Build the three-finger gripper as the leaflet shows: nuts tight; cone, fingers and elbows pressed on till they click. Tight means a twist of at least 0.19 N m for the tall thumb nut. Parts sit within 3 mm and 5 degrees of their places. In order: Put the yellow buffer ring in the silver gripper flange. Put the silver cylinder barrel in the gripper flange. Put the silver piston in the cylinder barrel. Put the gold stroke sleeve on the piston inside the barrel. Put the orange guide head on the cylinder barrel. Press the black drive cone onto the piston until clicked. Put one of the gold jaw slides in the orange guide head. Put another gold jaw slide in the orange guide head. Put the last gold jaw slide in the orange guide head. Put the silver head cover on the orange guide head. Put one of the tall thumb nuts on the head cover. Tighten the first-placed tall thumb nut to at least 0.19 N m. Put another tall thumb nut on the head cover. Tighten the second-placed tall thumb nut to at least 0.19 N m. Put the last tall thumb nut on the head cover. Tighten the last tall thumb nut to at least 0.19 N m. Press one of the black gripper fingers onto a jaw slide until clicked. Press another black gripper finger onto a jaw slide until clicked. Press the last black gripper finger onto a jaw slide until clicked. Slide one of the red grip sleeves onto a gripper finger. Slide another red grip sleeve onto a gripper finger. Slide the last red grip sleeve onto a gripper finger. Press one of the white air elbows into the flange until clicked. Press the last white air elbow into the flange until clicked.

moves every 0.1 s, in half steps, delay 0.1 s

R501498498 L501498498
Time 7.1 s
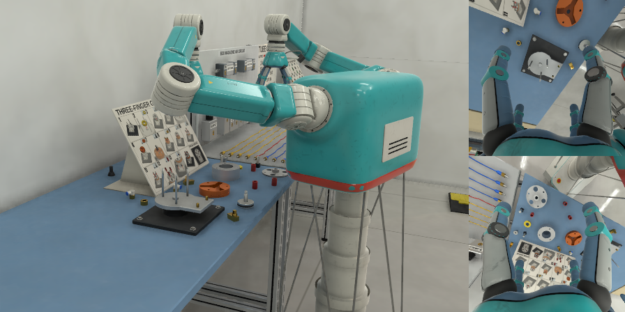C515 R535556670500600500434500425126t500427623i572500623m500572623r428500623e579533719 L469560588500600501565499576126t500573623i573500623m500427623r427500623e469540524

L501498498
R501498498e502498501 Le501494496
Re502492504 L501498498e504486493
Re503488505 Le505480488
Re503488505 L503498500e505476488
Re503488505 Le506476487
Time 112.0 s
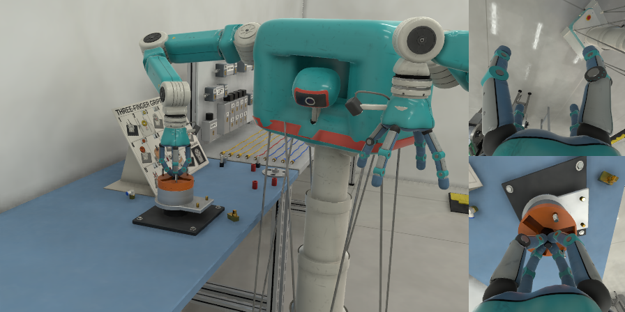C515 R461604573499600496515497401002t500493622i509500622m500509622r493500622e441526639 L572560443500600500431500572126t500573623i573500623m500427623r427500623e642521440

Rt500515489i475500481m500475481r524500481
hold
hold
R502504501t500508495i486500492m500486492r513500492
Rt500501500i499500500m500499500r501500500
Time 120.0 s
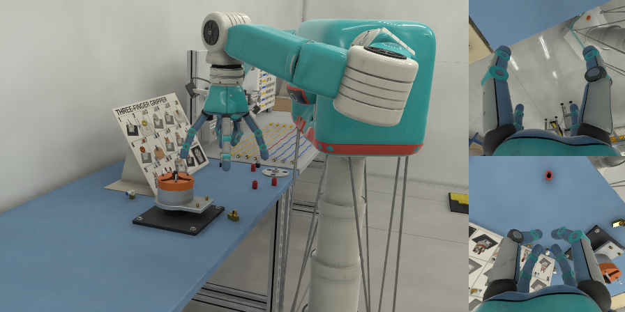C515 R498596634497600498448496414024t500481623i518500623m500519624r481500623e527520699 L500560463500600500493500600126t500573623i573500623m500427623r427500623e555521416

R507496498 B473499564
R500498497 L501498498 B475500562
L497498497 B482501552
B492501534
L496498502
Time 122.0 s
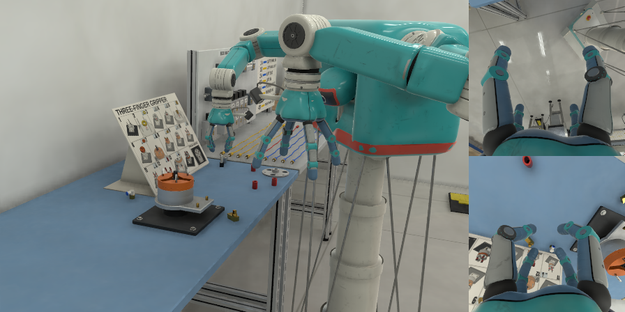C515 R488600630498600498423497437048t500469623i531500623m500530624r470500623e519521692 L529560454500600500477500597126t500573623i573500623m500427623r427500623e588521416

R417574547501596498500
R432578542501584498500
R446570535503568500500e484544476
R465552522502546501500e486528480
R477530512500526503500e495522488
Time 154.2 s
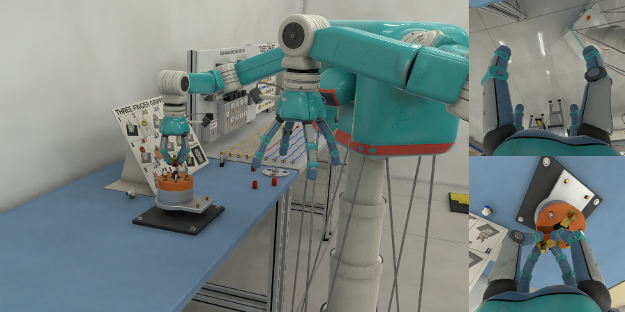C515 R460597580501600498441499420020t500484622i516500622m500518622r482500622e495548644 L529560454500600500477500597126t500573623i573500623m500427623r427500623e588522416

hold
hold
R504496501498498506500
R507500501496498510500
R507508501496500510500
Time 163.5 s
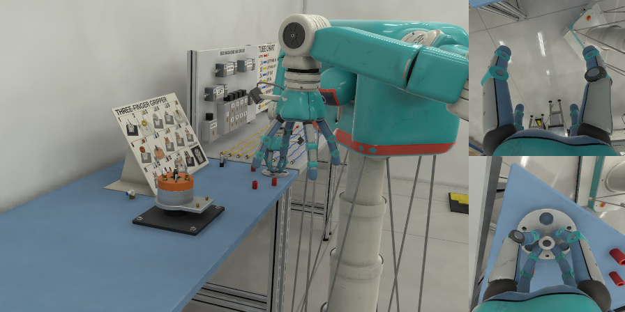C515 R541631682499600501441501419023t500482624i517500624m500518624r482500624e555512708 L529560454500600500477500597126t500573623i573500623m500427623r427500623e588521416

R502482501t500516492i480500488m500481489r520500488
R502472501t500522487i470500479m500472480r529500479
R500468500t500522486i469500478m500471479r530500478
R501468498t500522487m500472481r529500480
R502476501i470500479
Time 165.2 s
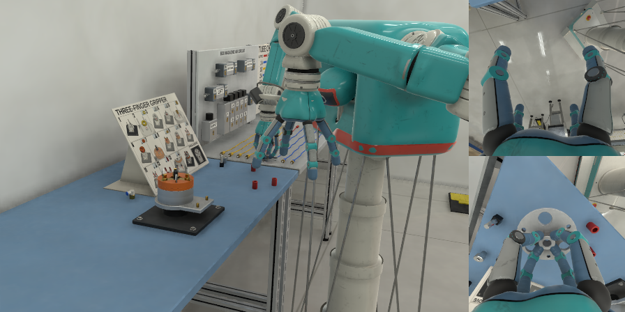C515 R526613670499600501459501409018t500484623i516500623m500515622r485500623e549503705 L529560454500600500477500597126t500573623i573500623m500427623r427500623e588521416

R412452416500460500500
R413454411500458500500
R415458408502460501500e439600482
R418462405502460501500e421596463
R419464404500458500500
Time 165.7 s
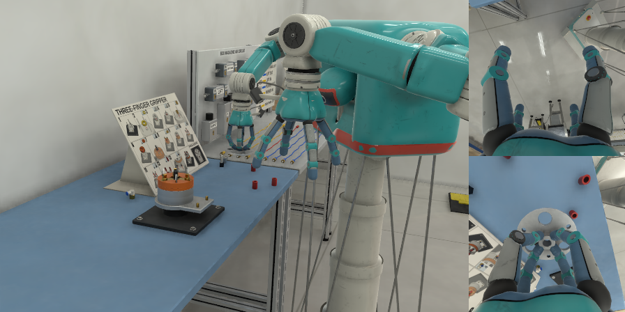C515 R503602645500600502495502400018t500484623i516500623m500515622r485500623e536526702 L529560454500600500477500597126t500573623i573500623m500427623r427500623e588521416

R423466399500458500500
R427470395502460501500
R431472390502458501500
R434474390500458500500t500522486i470501479r528501481
R436480387500458500500
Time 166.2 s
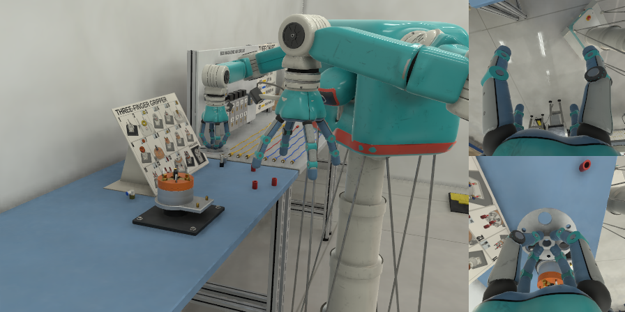C515 R484595620499600503530503405018t500484623i516500623m500515622r484500623e515540684 L529560454500600500477500597126t500573623i573500623m500427623r427500623e588521416

R440484382500458500500
R444488381500460500500
R447492383500460500500
R454500394500464500500
R462506409500468500500
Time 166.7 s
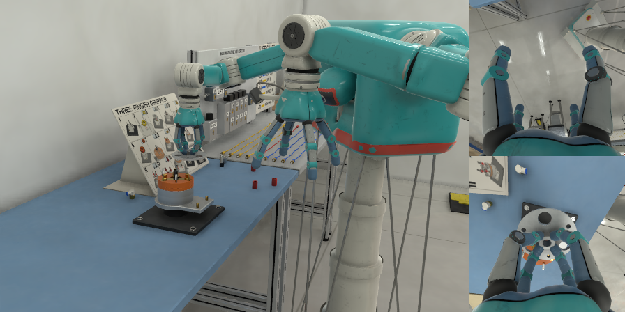C515 R467592586500600503566502425018t500484622i516500623m500515622r484500623e494543648 L529560454500600500477500597126t500573623i573500623m500427623r427500623e588521416

R474506435500478500500i470501479r528501481
R484504460499486502500i470501479r528501481
R494500482i470501479r528501481
Ri470501479r528501481
Ri470501479r528501481
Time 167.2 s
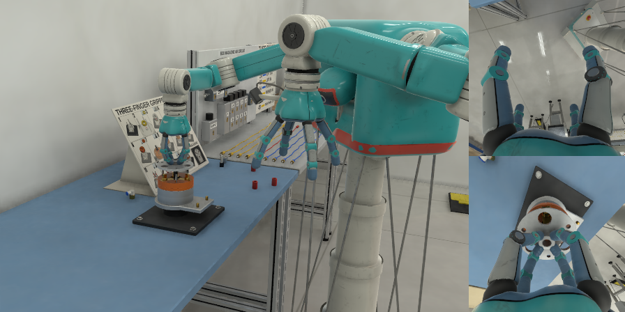C515 R461594573500600503577502436018t500484622i516500623m500515622r484500623e492542637 L529560454500600500477500597126t500573623i573500623m500427623r427500623e588521416

R502496501i470501479r528502481
Ri470502479r528502481
Ri470502479r528502481
Ri470502479r528502481
R503496503i470502479r528502481
Ri470502479r528502481
Ri470502479r528502481
R503494500i470502479r528502481
Ri470502479r528502481
R501498498i470502479r528502481
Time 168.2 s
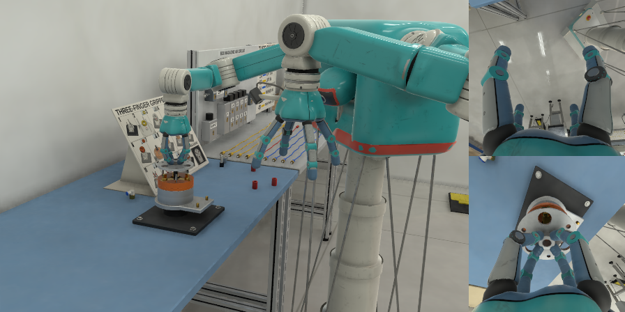C515 R462594574499600503577502436018t500484622i516500623m500515622r484500623e492542637 L529560454500600500477500597126t500573623i573500623m500427623r427500623e588521416

R501508498500502500500i470502479r528502481
R501512498499504502500i470502479r528502481
R503510500i470502480r528502482
R502506501i470502480r528502482
R502506501i470502479r528502481
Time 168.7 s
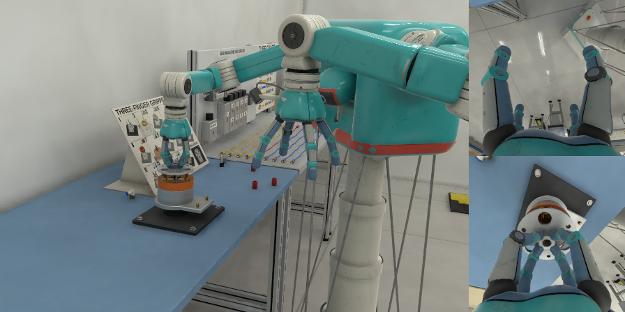C515 R461598573499600502575503434018t500484622i515500623m500515622r484500623e493544637 L529560454500600500477500597126t500573623i573500623m500427623r427500623e588521416

R502504501i471502479r528502481
Ri471502479r528502481
Ri471502479r528502481
Ri471502480r528502481
Rt500523485i471502480r528502481
R501500498i471502480r528502481
R501506498i471502480r528502481
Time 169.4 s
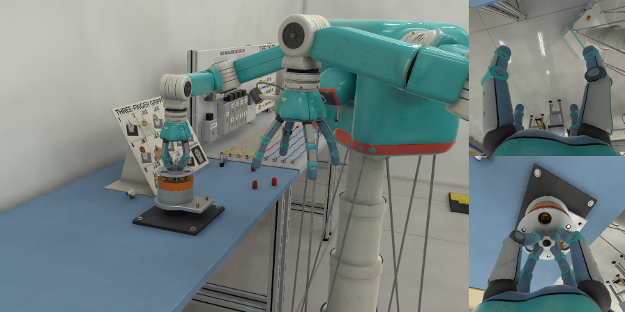C515 R461599573499600503576503434018t500484622i515500623m500515622r484500623e493544637 L529560454500600500477500597126t500573623i573500623m500427623r427500623e588521416

R503510500i471502480m499473481r528503481
R503510500i471502480m499473481r528503481
R503508500i471503480m499473481r528503481
R502508501i471503480m499473481r528503481
R502506501i471503480m499473482r528503482
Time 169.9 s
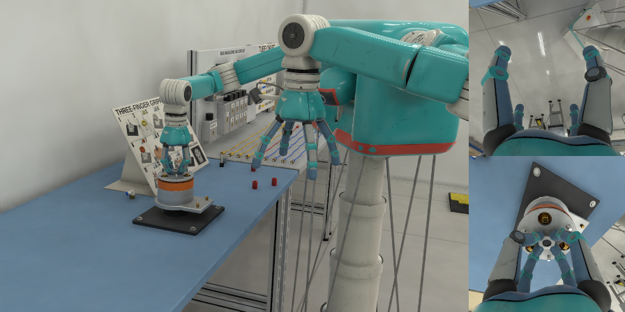C515 R461602573499600503576503435018t500485622i515500623m500516622r484500623e494546637 L529560454500600500477500597126t500573623i573500623m500427623r427500623e588521416

Ri471503480m499473481r528503481
R501498498i473503482m499474483r526503483
R501498498t500518489i473500481m500474482r527500481
hold
Rt500510495i485500492m500486492r515500492
Rt500500499i499500500m500500501r500500501
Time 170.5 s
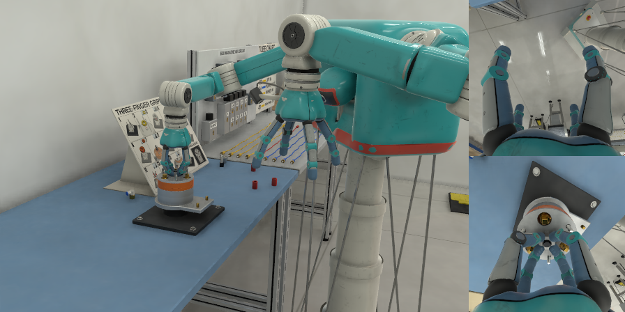C515 R461603573499600503575502434014t500487622i514500622m500514621r486500622e494547637 L529560454500600500477500597126t500573623i573500623m500427623r427500623e588521416

Rt500499500i501500500m500502500r498500500
Rt500497500i503500500m500503500r497500500
Rt500495500i506500500m500505500r494500500
Rt500490501i510500501m500508501r491500501
Rt500491501m500508501r492500501
Rm500506501r492500501
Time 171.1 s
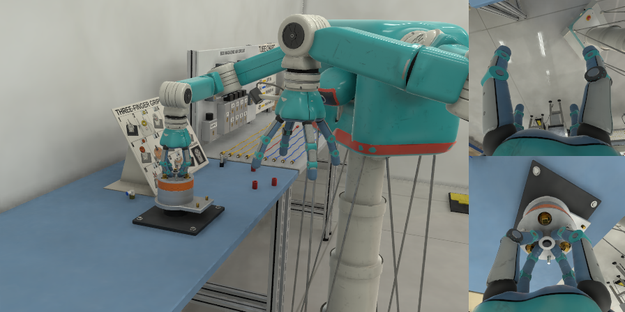C515 R461603573499600503576503435026t500480622i520500622m500519622r481500622e494547637 L529560454500600500477500597126t500573623i573500623m500427623r427500623e588521416

Ri505500501m500504501r493500501
Ri505500501r493500501
R502494501i505500500
R502486501i506500500r494500501
R500476500r494500501
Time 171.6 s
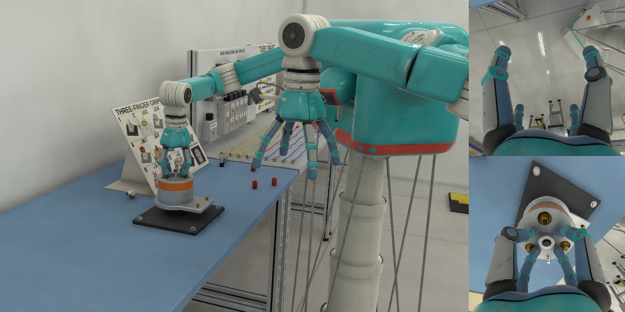C515 R462603573499600503576503435038t500474623i524500623m500525623r475500623e494546637 L529560454500600500477500597126t500573623i573500623m500427623r427500623e588521416

R500464500i502500501
R502460501i499500501r499500501
R502468501i498500500r503500500
R502482501
hold
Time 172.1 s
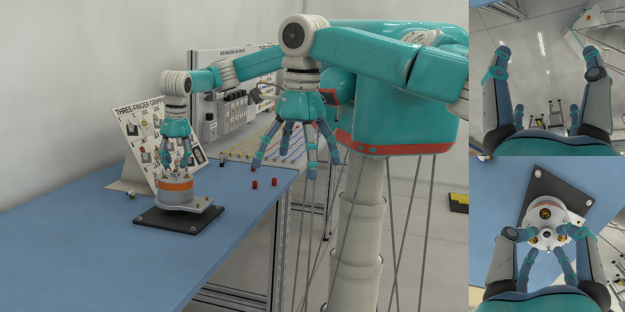C515 R461596573499600503575503434038t500474623i528500624m500525623r471500624e493543638 L529560454500600500477500597126t500573623i573500623m500427623r427500623e588521416

R501494498i499500500
hold
hold
hold
R504494514500504500500t500497501i502500500m500503500r498500500
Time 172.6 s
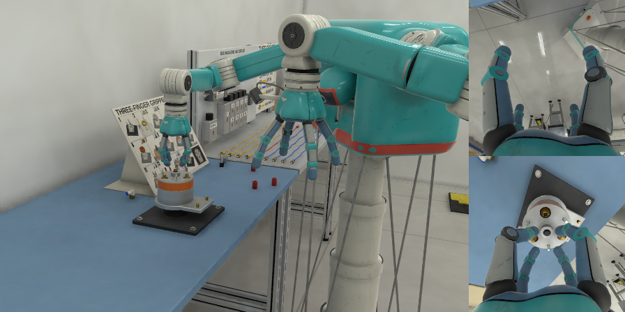C515 R461595573499600503575503434038t500474623i526500623m500525623r473500623e492543637 L529560454500600500477500597126t500573623i573500623m500427623r427500623e588521416

R508490531500510500500
R513488556500518500500t500498500
R520486578500526500500
R523488602500536500500
R527492616499540502500
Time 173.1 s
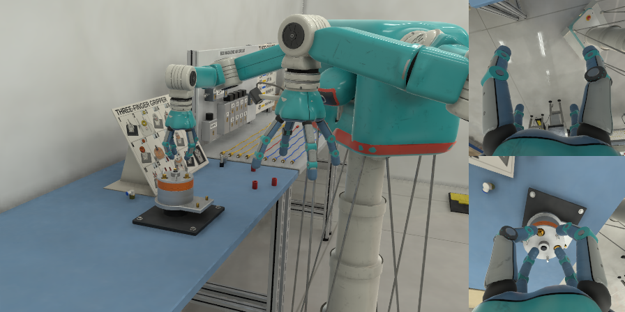C515 R465593590499600503561503421043t500472623i528500623m500528623r472500623e496543654 L529560454500600500477500597126t500573623i573500623m500427623r427500623e588521416

R529498623499542502500
R529502623500542500500
R529506623500542500500
R529510620500542500500
R529514620500542500500
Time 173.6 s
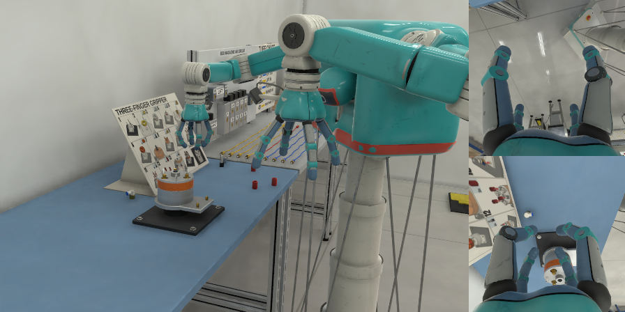C515 R473594623499600502526502403043t500472623i528500623m500528623r471500623e513540682 L529560454500600500477500597126t500573623i573500623m500427623r427500623e588521416

R529516620500542500500
R529518620500542500500
R527520619498542499500
R527524619498540499500
R527526619500540500500
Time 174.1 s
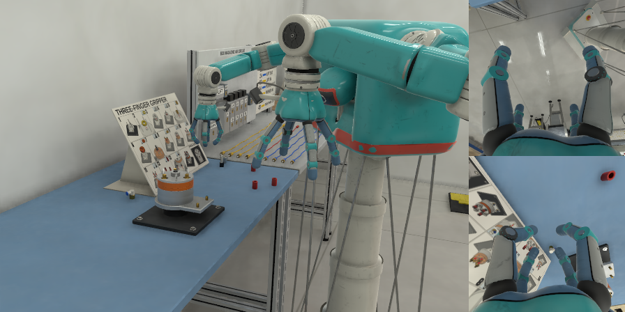C515 R479600652499600501491501400043t500472623i528500623m500528623r471500623e529531698 L529560454500600500477500597126t500573623i573500623m500427623r427500623e588521416

R528528617500542500500
R528530617500542500500e543446521
R527534616500540500500
R527536616500540500500
R528540614499540502500
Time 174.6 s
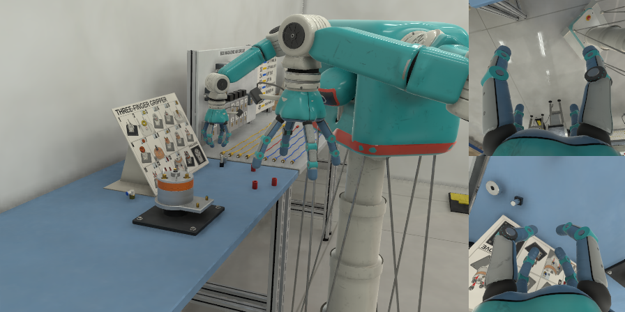C515 R486609683499600501454501411043t500472623i528500623m500528623r471500623e543517705 L529560454500600500477500597126t500573623i573500623m500427623r427500623e588521416

R528542611499538502500
R524542597500534500500
R519540579500528500500
R514532554500520500500
R509520532500512500500
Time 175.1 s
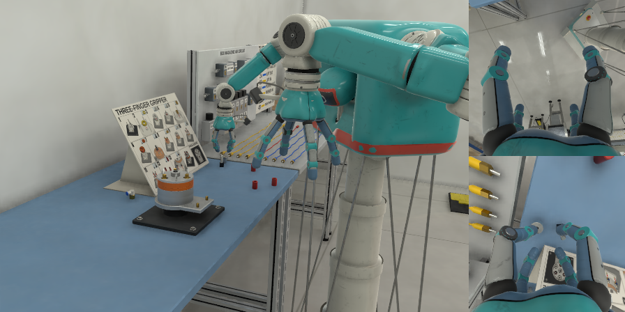C515 R492620709499600500429499429043t500472623i528500623m500528623r471500623e548519706 L529560454500600500477500597126t500573623i573500623m500427623r427500623e588521416

R504508514
hold
R500496500
hold
hold
hold
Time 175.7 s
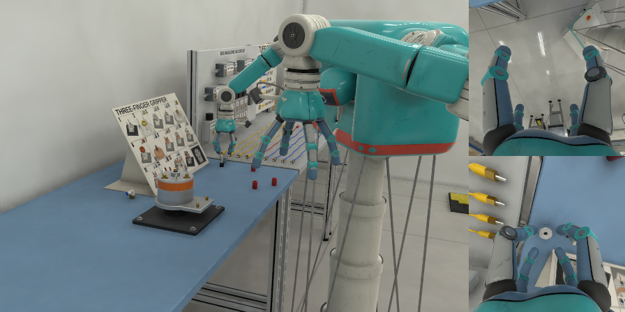C515 R493622712499600500427499432043t500472623i528500623m500528623r471500623e549522706 L529560454500600500477500597126t500573623i573500623m500427623r427500623e588521416

R502506501
R502516501
R502524501501500498500
R500526500
R500520500
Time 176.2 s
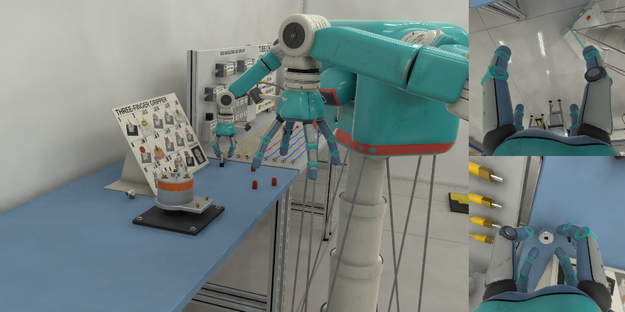C515 R493626712500600501427500432043t500472623i528500623m500528623r471500623e548525706 L529560454500600500477500597126t500573623i573500623m500427623r427500623e588521416

R501512498
R502504501
hold
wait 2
Rt500505500i495500500m500494500r506500500
hold
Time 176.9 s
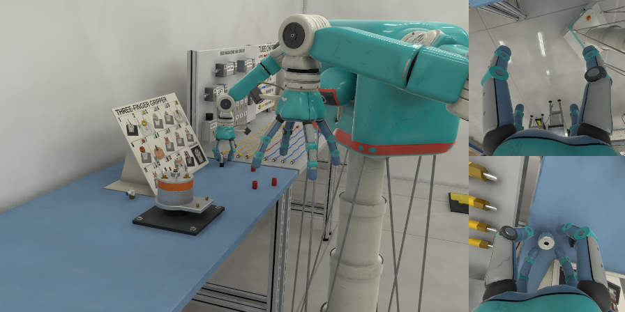C515 R493629712500600501427500432043t500472623i528500623m500528623r471500623e548529706 L529560454500600500477500597126t500573623i573500623m500427623r427500623e588521416

Rt500505500i495500500m500494500r506500500
Rt500505500i494500500m500494500r506500500
Rt500505500i495500500m500494500r506500500
Rt500505500i494500500m500494500r506500500
Rt500505500i494500500m500494500r506500500
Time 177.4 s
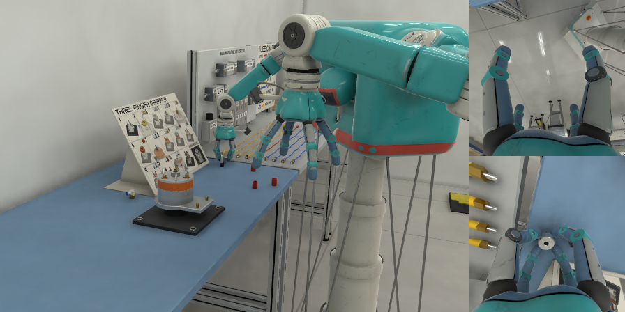C515 R493629712500600501427500432027t500480623i521500623m500520624r480500624e548529706 L529560454500600500477500597126t500573623i573500623m500427623r427500623e588521416

Rt500505500i494500500m500494500r506500500
Rt500499500i494500500m500499499r501500499
Rt500506497i491500496m500490495r510500495
Rt500516491i478500486m500477486r524500485
Rt500523486i470500477m500469478r532500477
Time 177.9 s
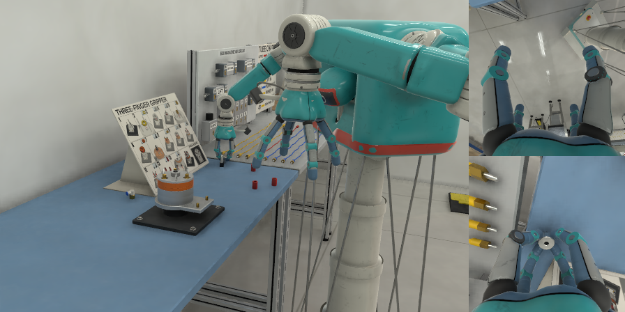C515 R493629712500600501427500432020t500482623i516500624m500516624r483500624e548528706 L529560454500600500477500597126t500573623i573500623m500427623r427500623e588521416

R500494500m500470479r531500478
R500488500i472500480r531500479
R500480500t500520488
R502472501
R502468501
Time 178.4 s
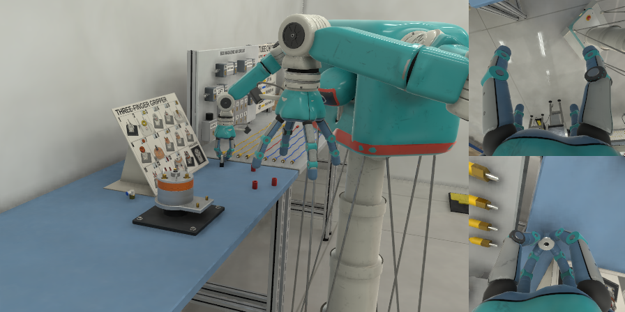C515 R493627712500600501427501432017t500484622i515500623m500514623r484500623e548526706 L529560454500600500477500597126t500573623i573500623m500427623r427500623e588521416

R501468498t500521486i470500478m500469478r532500477
R500476500t500524485i468500475m500467475r534500474
R500486500
Rt500523485
hold
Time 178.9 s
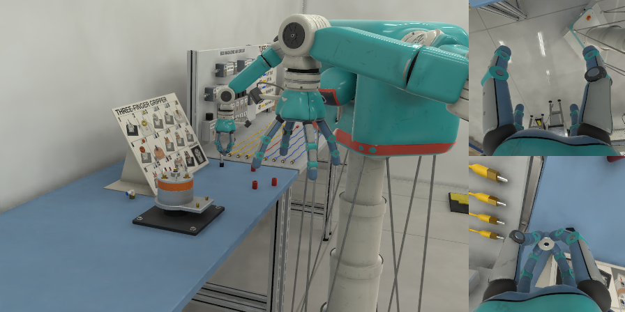C515 R493622712500600501427500432017t500484622i515500623m500514623r485500623e548522706 L529560454500600500477500597126t500573623i573500623m500427623r427500623e588521416

hold
R499486492500494500500
R497474479500484500500
R493456457500466500500
R489444433500448500500
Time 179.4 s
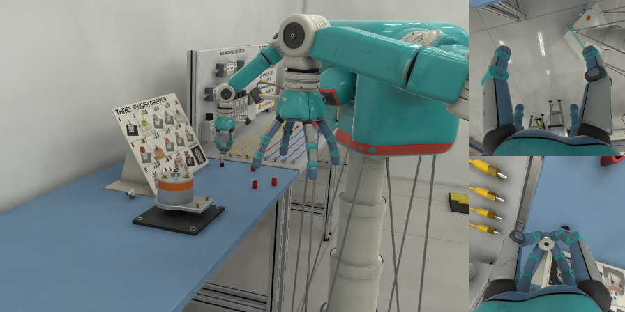C515 R492617707500600501436501423017t500484622i515500623m500514623r485500623e548517706 L529560454500600500477500597126t500573623i573500623m500427623r427500623e588521416

R483444406500430500500
R482450386500414500500
R478454378499408502500
R478456378499408502500
R478458378500406500500
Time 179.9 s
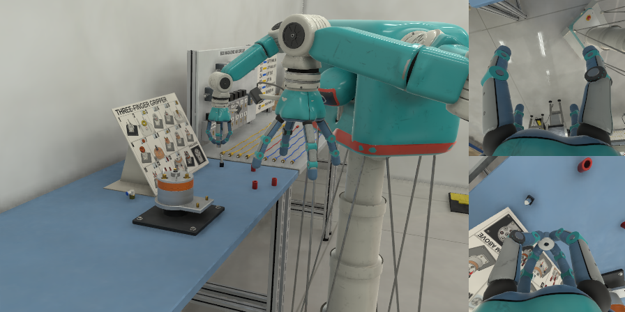C515 R487605678499600501508501400017t500484622i515500623m500514623r485500623e544515705 L529560454500600500477500597126t500573623i573500623m500427623r427500623e588521416

R478460378500406500500
R478462375500406500500
R478464375500406500500
R478466375500406500500
R479468374500404500500
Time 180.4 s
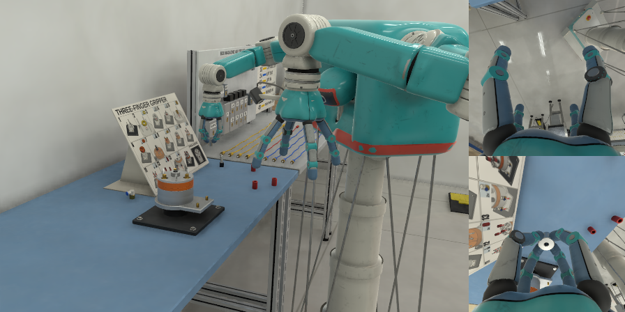C515 R481596644499600501582502443017t500484622i515500623m500514623r485500623e529530697 L529560454500600500477500597126t500573623i573500623m500427623r427500623e588521416

R478472373500404500500
R479476374500404500500
R478480373500404500500
R478484373500404500500
R479488371500404500500
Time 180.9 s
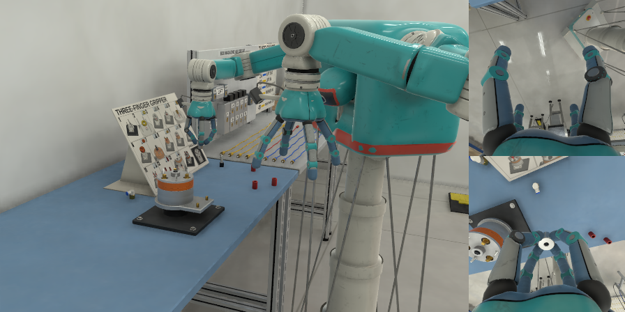C515 R475591613499600501598501520017t500484622i514500623m500514623r485500623e510539680 L529560454500600500477500597126t500573623i573500623m500427623r427500623e588521416

R481494375500404500500
R482500386500412500500
R484506402499426502500m499467475
R491506431499448502500m499467475
R496504459499468502500m499467475
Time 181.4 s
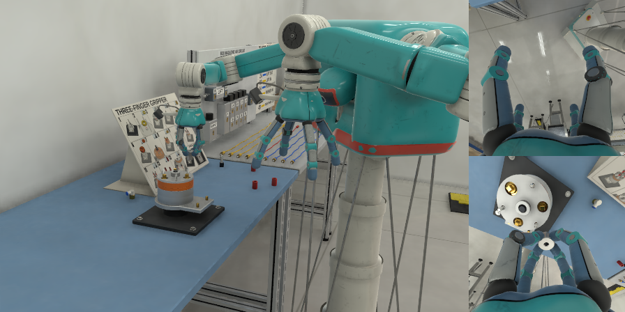C515 R470592582499600501553500585017t500484622i514500623m500514623r485500623e494541650 L529560454500600500477500597126t500573623i573500623m500427623r427500623e588521416

R499500483499484502500m499467475
R501498496m499467475
Rm498467475
Rm498467475
R502498501m498467475
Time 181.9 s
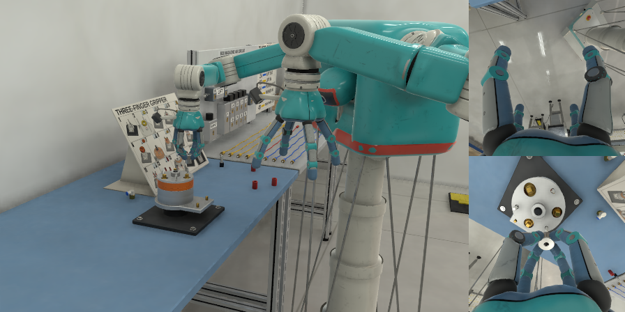C515 R469593580498600501547500589017t500484622i514500623m500514623r485500623e494541648 L529560454500600500477500597126t500573623i573500623m500427623r427500623e588521416

R499506502500502497500m498467475
R497514500501502493500m498467475
R498514499m498467475
R501510498m498467475
R503508500m498467475
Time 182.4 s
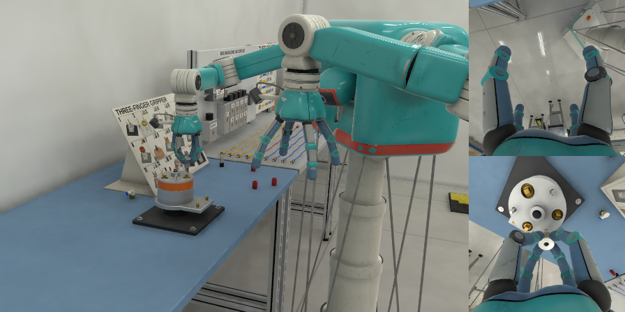C515 R469596580501600501547498588017t500484622i514500623m500514623r485500623e494542647 L529560454500600500477500597126t500573623i573500623m500427623r427500623e588521416

R502506501m498467475
Rm498467475
Rm498467475
Rm498467475
Rm498467475
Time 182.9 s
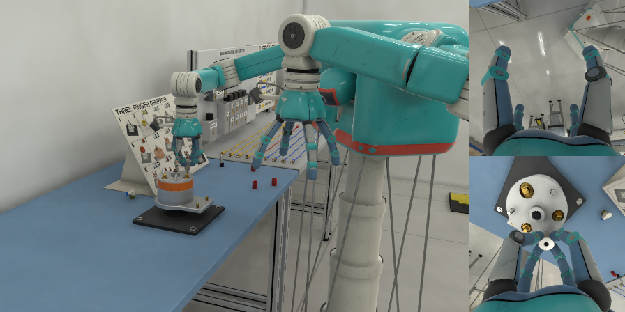C515 R469597580502600501547498588017t500484622i514500623m500514623r485500623e494543647 L529560454500600500477500597126t500573623i573500623m500427623r427500623e588521416

Rm498467475
Rm498467475
R500498500m498467475
R500502500m498467475
R501506498m498467475
